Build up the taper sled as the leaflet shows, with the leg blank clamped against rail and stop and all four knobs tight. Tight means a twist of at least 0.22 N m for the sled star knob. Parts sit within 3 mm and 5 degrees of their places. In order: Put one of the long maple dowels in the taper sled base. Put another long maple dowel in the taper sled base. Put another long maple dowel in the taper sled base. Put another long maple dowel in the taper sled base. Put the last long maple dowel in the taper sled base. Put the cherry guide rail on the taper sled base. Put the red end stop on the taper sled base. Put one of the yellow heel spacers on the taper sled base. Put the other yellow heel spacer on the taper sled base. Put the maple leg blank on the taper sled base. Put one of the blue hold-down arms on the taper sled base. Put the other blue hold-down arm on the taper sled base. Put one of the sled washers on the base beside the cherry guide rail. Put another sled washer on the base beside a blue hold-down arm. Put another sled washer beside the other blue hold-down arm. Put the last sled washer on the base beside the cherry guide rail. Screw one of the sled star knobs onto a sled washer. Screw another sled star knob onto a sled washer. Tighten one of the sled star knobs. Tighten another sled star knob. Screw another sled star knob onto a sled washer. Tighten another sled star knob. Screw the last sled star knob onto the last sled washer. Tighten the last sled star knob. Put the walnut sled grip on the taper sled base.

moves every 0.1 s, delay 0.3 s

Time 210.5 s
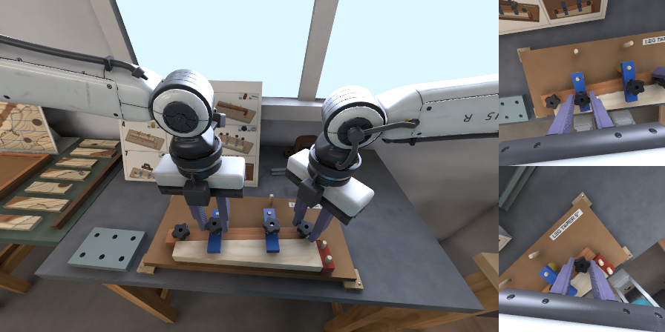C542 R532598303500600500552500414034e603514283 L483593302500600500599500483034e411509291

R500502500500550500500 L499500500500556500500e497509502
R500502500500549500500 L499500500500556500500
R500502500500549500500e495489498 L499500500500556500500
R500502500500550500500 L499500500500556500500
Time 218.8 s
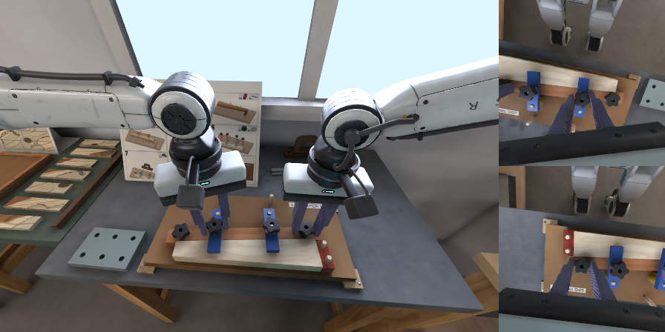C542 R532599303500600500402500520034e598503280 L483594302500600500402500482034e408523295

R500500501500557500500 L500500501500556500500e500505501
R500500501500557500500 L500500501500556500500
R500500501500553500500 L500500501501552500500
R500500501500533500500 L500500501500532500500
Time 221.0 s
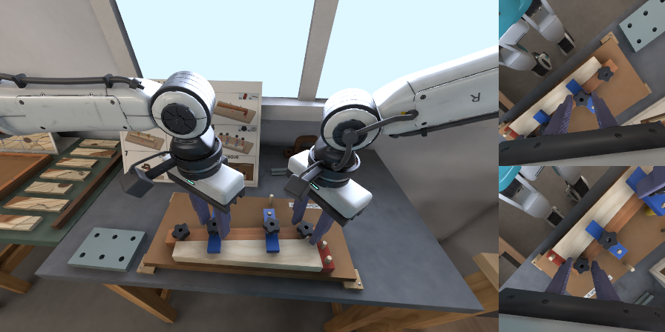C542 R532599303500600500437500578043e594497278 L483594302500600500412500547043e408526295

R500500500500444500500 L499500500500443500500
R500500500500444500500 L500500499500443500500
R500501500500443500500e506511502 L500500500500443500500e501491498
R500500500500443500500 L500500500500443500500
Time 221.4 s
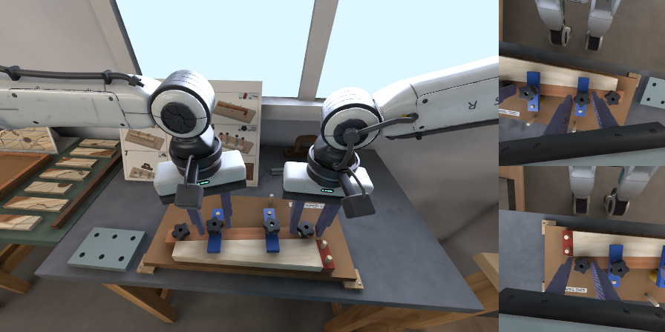C542 R532599303501600500400501501043e598503280 L483594302500600500407500463043e408522294

R500500500500443500500 L500500500500443500500
R500500500500443500500e505509502 L500500500500444500500e502490498
R500500500499444500500 L500500500500444500500
R500500500499444500500 L500499500500443500500e502489497
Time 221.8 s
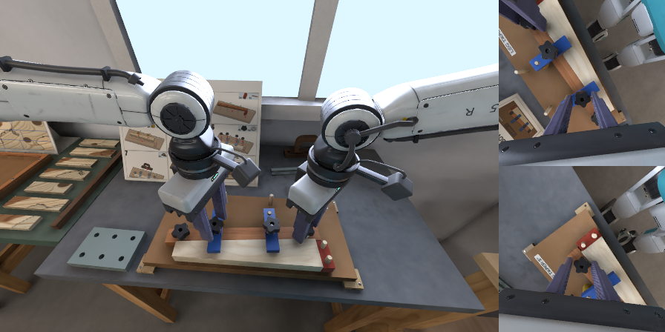C542 R532598303501600500434501425043e600508282 L483593302500600501469501405043e409519293

R500501500500443500500 L500500500499443499500
R500500500500443500500e503507501 L500500500499443499500
R500500500500443500500 L500500500500443500500e503488496
R500500500500443500500 L500500500500444500500
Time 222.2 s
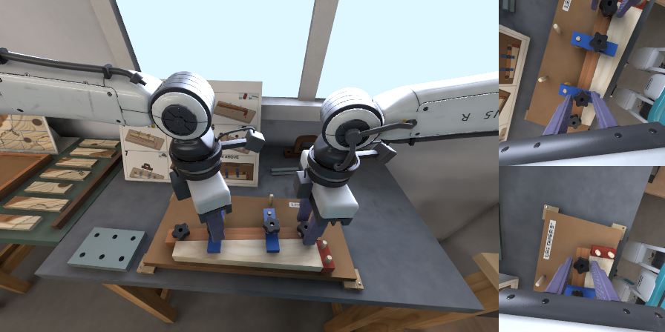C542 R532599303500600500515500401043e602513283 L483594302500600501552501415043e410514292

R500500500500444500500 L501500500500444500500
R500500500500444500500e501506502 L500500500500443500500e504487496
R500500500500443499500 L500500500500443500500
R500500500500443499500 L500499499500443500500e504487495
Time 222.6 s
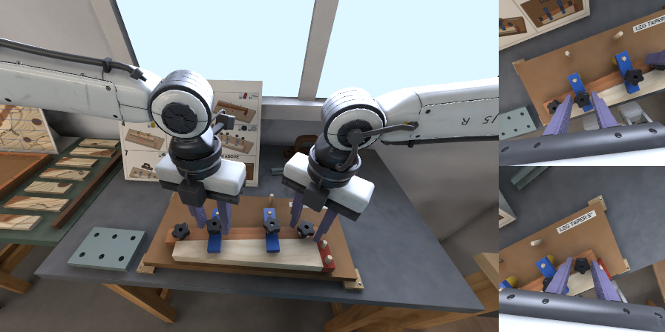C542 R532598303500600500585500448043e603517284 L483593302500600500599500485043e410510291

R500501500499443500500 L500500500500443499500
R500500500500447500487e501505500 L500500500500448499487e504487494
R500500500500468500500 L500500500500468500500
R500499500500489500500 L500500500500489500500
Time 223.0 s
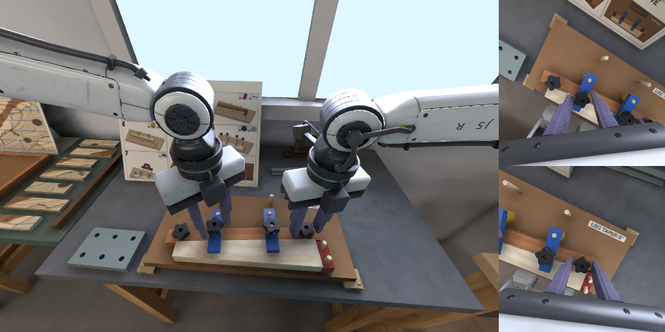C542 R532599303500600500595499532043e604520284 L483594302499600500575500566043e413505289

hold
hold
R500500500500500500493 L500500500500500500493
hold
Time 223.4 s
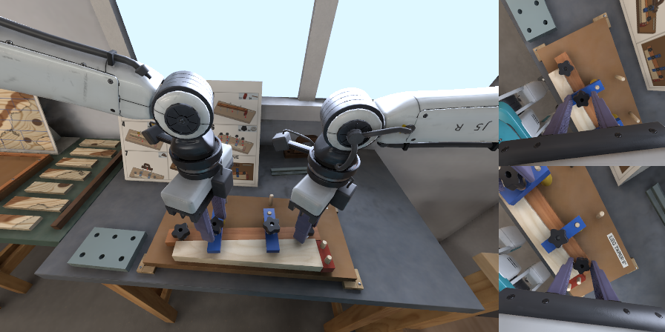C542 R532599303500600500567500574034e604522285 L483594302500600500534500594042e414501287

R500500500500500500504
L500500500500500500504
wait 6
R500500500500525500500 L500500500500524500500
R500500500500549500500 L500500500500549500500
R500500500500556500500e498491499 L500500500500556500500e495512505
R500500500500556500500 L500500500500556500500
R500500500500557500500 L500500500500557500500
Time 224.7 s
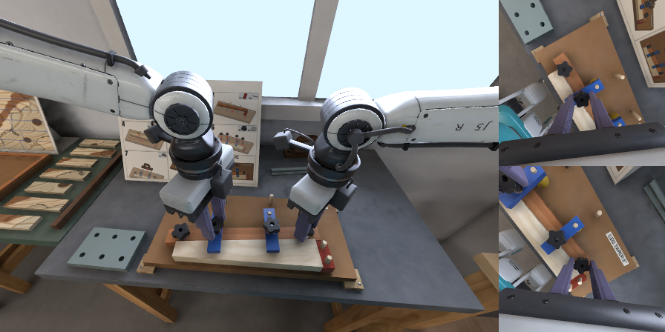C542 R532599303500600500578500563034e604521285 L483594302500600500547500588034e413502288

R500500500500557500500e498492498 L500500500500557500500e497511504
R500500500500557500500 L500500500500557500500
R500500500500557500500 L500500500500557500500
R500500500500557500500e496491498 L499500500500557500500e498510503
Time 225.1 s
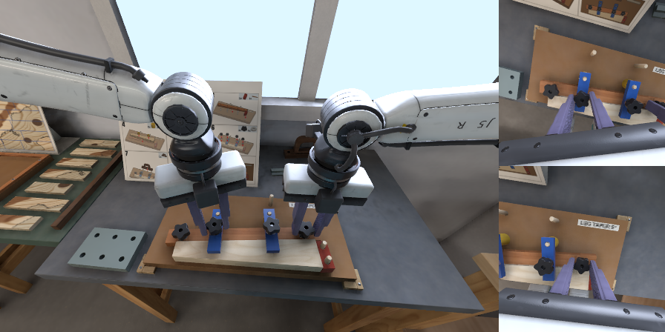C542 R532599303500600500598500482034e604519284 L483594302500600500598500521034e411509290

R500500500500557500500 L499500500500557500500
R500500500500557500500 L499500500500557500500
R500500500500557499500e496490498 L499500500500556500500e499508502
R500500500500557500500 L499500500501556500500
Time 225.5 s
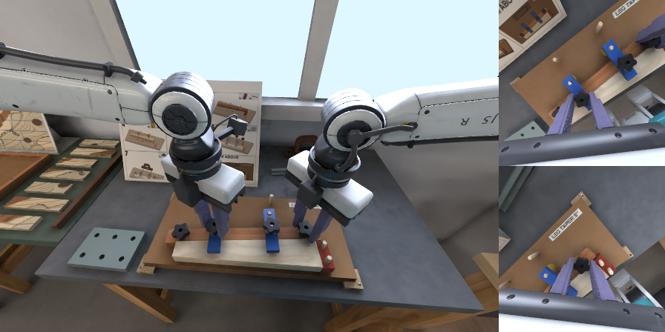C542 R532599303500600500549500413034e603515283 L483594302500600500579500439034e410513292

R500500500500557500500e495489498 L499500500501557500500
R500500500500556500500 L499500501500557500500
R500500500500557500500 L499500501500557500500
R500500500500557500500e493488497 L499500501501557500500e499506501
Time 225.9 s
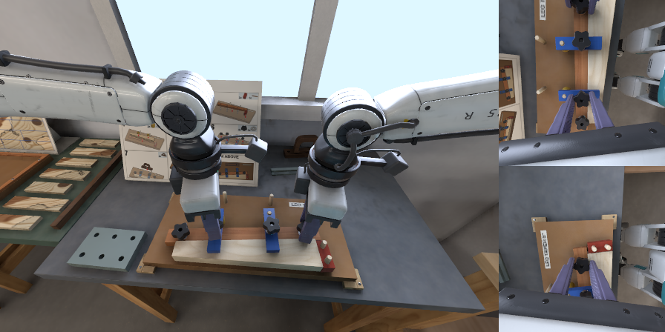C542 R532599303500600500465500406034e601511282 L483594302500600500505500400034e409517293

R500500500500557500500 L499500501501557500500
R500500500500557500500 L499500501501557500500
R500500500500557500500e492487496 L499500501501556500500e499506501
R500500500500557500500 L499500501501556500500
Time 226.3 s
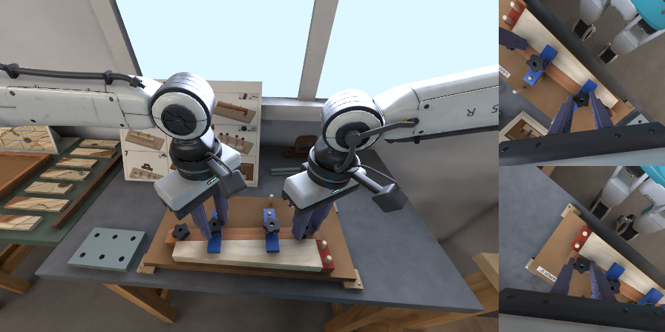C542 R532599303500600500406500466034e599506281 L483594302500600500426500432034e408521294

R500500500500557500500 L500500501501557500500
R500500500500556500500e490485495 L500500501501557500500e499505501
R500500500500556500500 L500500501500557500500
R500500500500557500500 L500500501500557500500
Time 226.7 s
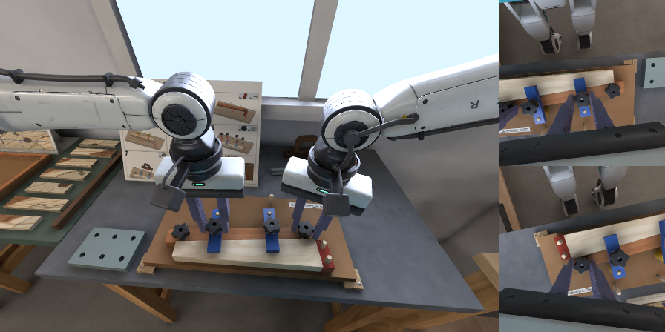C542 R532599303500600500414500550034e596500279 L483594302500600500401500512034e408525295

R500500500500553500500 L500500501500553500500e500505501
R500500500500533500500 L500500501500533500500
hold
R500500501500502500500 L500500501500502500500
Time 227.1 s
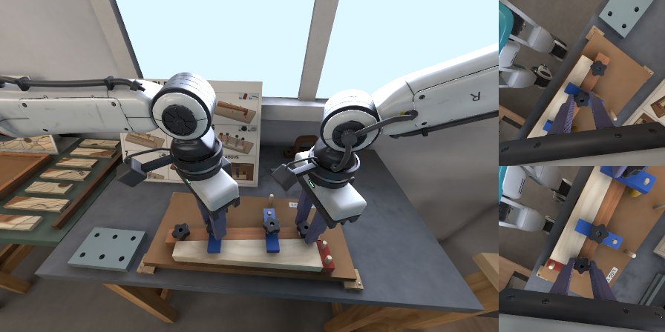C542 R532599303500600500482500598034e592494277 L483594302500600500445500584034e408528296

hold
hold
hold
hold
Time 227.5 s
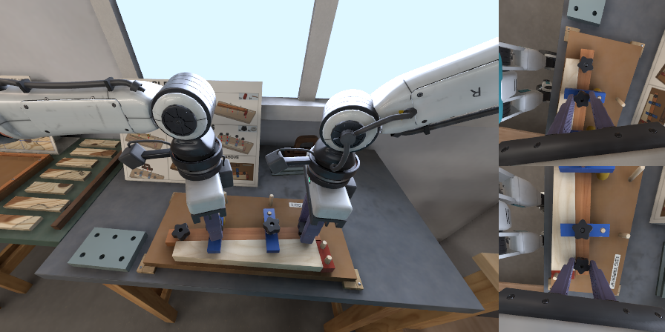C542 R532599303500600500512500599034e590492276 L483594302500600500472500596034e408529296

R500500500500499500514 L500500501500499500514
R500500500500500500509 L500500501500499500509
R500500500500500500500
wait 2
R500500500 L500500499
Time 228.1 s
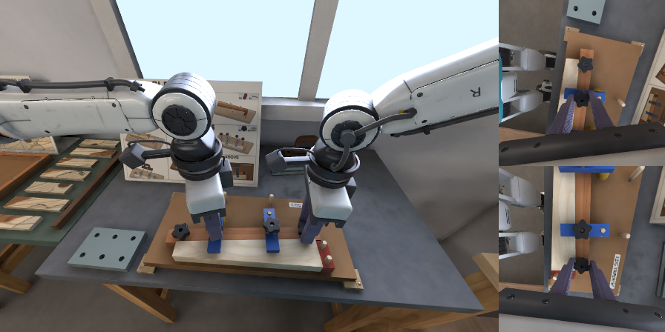C542 R532599303500600500512500599034e590492276 L483594302500600500472500596045e408529296

hold
hold
R500500500500487500500 L500500500500487500500
R500500500500464500500 L500500500500464500500
R500500500500448500500 L500500500500448500500e498492498
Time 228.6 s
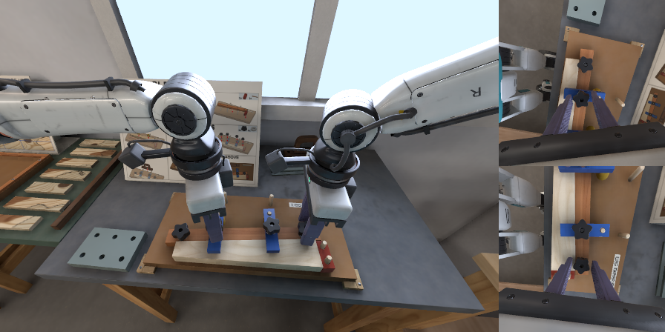C542 R532599303500600500512500599043e590492276 L483594302500600500472500596043e408529296

R500500500500444500500 L500500500500444500500
R500500500500444500500e508513505 L500500500500444500500
R500501500500443500500 L500500500500443500500
R500500500500443500500 L500500500500443500500e500492498
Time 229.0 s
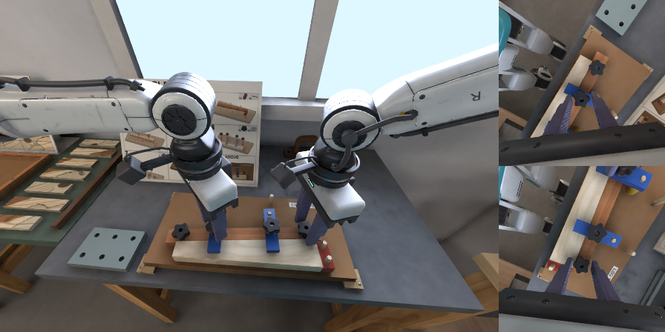C542 R532599303500600500465500594043e593496278 L483594302500600500431500573043e408527295

R500500500500443500500 L501500500500443500500
R500500500500443500500e506510503 L500500500500443500500
R500500500500444500500 L500500500500443500500
R500500500500444500500 L500500500500444500500e501491498
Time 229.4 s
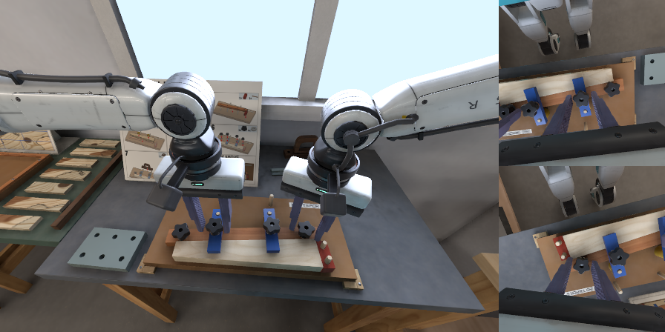C542 R532599303500600500406500534043e597502280 L483594302500600500400500495043e408524295

R500501500500443500500 L500500500500444500500
R500500500500443500500 L500499500500443500500
R500500500500443500500e503509502 L500500500500443500500e502490498
R500500500500443500500 L500500500500443500500
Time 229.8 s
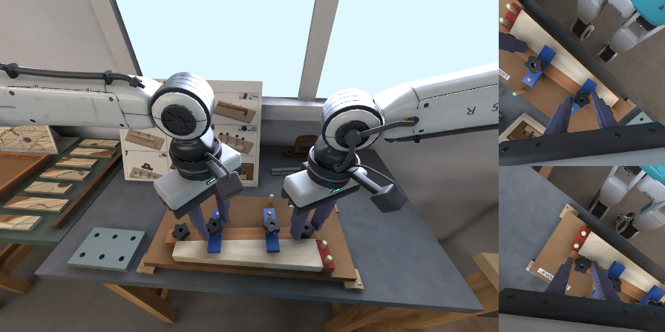C542 R532599303500600500413500450043e600507281 L483594302500600500440500420043e409521294

R500500500500444500500 L500500499500443500500
R500500500499444500500e502508502 L500500500499443500500e502490497
R500500500500443500500 L500500500499444500500
R500500500500443500500 L500500500500444500500
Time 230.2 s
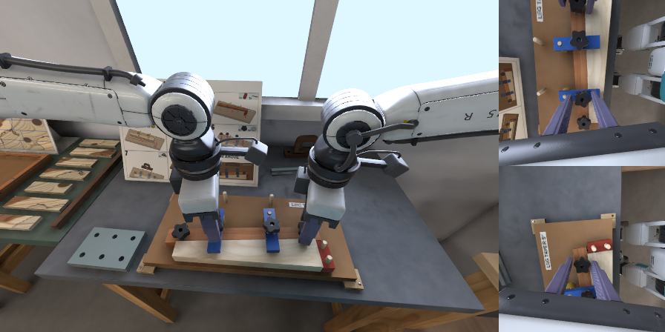C542 R532599303500600501483501402043e602512282 L483594302500600501522501402043e409517293

R500500500500443500500e501507503 L500500500500443500500e502488496
R500501500500443499500 L500500500500443500500
R500500500500443500500 L500499500500443500500
R500500500500444500500e502507501 L500500500500443499500e503488495
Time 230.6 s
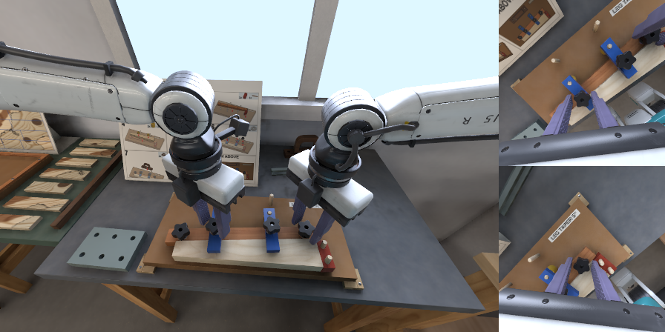C542 R532599303500600500564500423043e603516283 L483594302500600500589500454043e410513292

R500500500500444500500 L500500500500444499500
R500500499500443500500 L500500500500444500500
R500500500500443500500e500505501 L500500500500443500500e506486495
R500501500500456499487 L501500500500456500487
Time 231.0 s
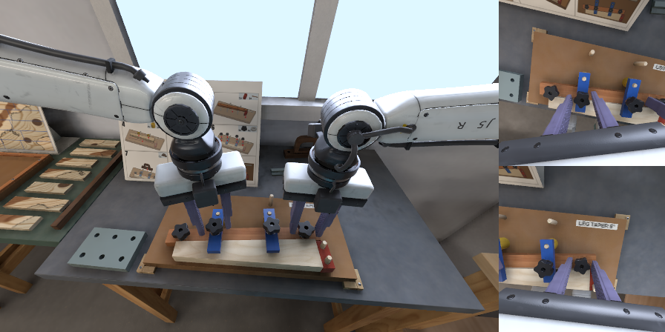C542 R532599303500600500600500499043e604519284 L483594302500600500592500538043e411507290

R500500500500479500500 L500499500500479500500
hold
hold
L500500501500501500493
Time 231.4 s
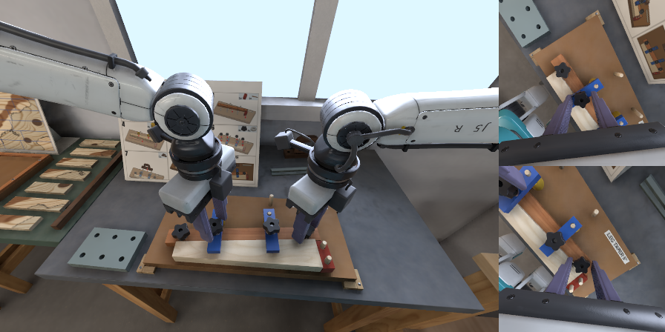C542 R532599303500600500571500571043e604522285 L483594302500600500538500593043e414502288

R500500500500501500493
hold
L500500500500500500504
hold
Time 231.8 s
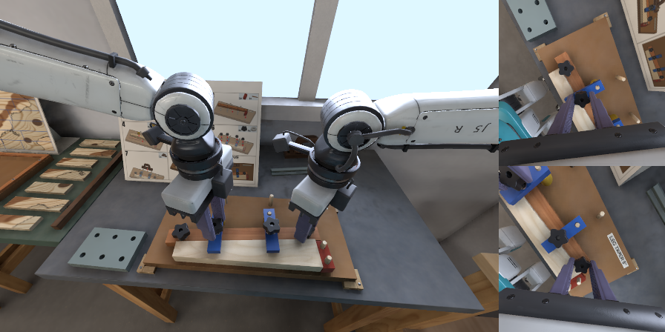C542 R532599303500600500568500574034e604522285 L483594302500600500533500594034e414502288

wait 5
R500500500500524500500 L500500500500524500500
R500500500500548499500 L500500500500549500500e495511504
R500500500500556499500e497491499 L500500500500556500500
R500500500500556500500 L500500500500556500500
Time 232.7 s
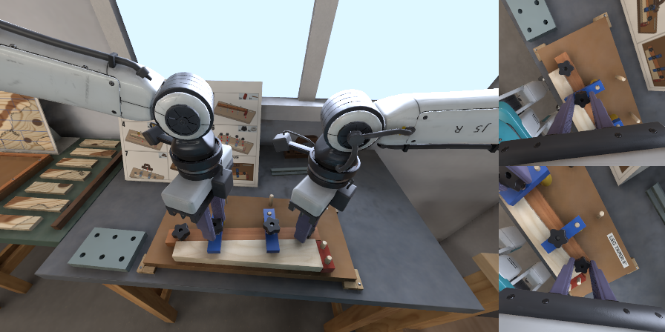C542 R532599303500600500568500573034e604522285 L483594302500600500534500594034e414502288

R500500500500557500500 L500500500500557500500
R500500500500557499500e497491499 L500500500500557500500e496511504
R500500500500557499500 L500500500500557500500
R500500500500557500500 L500500500500557500500e497510503
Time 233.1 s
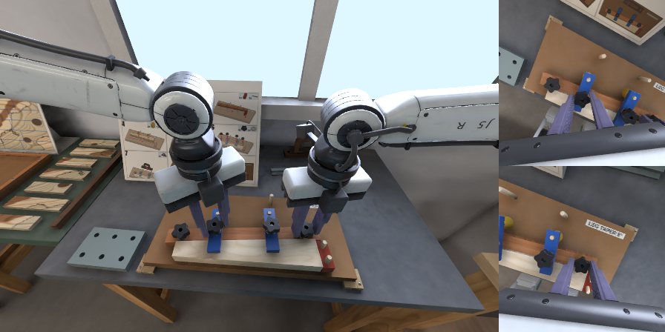C542 R532599303500600500600500503034e604519284 L483594302500600500591500542034e412507290

R500500500500557500500 L500500500500557500500
R500500500500557499500e496490499 L499500500500557500500e497509503
R500500500500557500500 L499500500500557500500
R500500500500556500500e496490498 L499500500500557500500
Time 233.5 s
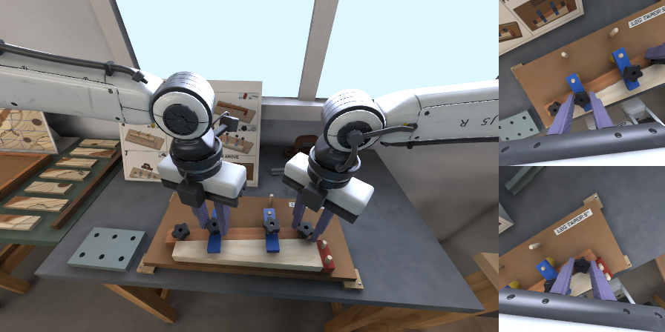C542 R532599303500600500567500425034e603516283 L483594302500600500591500457034e410512292

R500500500500556500500 L499500500500556500500
R500500500500557500500 L499500500500556500500e500508502
R500500500500557500500 L499500501500557500500
R500500500500557500500e494488497 L499500501500557500500e499507501
